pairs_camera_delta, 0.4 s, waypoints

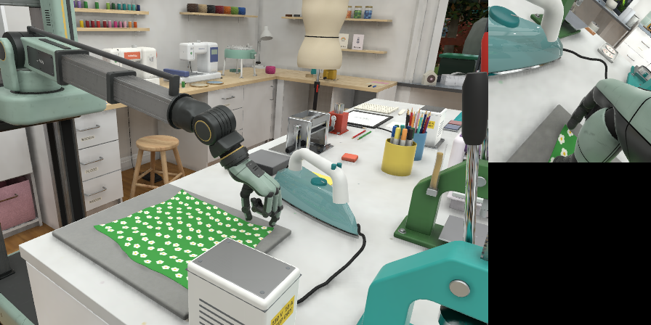R 37 124 845, -3 94 35, 91 18 -38, 25, tips 15 19 124, 15 75 126, 6 43 74, -10 40 66. Camera 450, 3 -94 -35

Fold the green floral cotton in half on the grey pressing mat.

position x=+0 y=+10 z=+4 grip=-1 thumb thumb_x=+0 thumb_y=+0 thumb_z=+0 index index_x=+0 index_y=+0 index_z=+0 middle middle_x=+0 middle_y=+0 middle_z=+0 ring ring_x=+0 ring_y=+0 ring_z=+0
